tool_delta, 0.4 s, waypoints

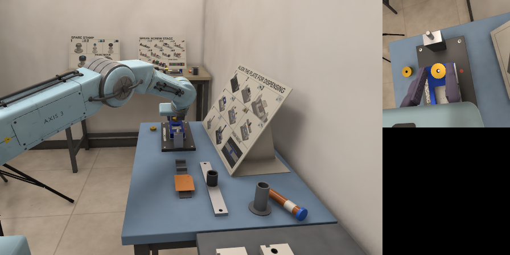R -42 375 997, -7 73 68, 99 0 10, 35. Camera 436, 1 39 92, 100 -2 0

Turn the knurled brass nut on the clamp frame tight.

R501499501506500493465
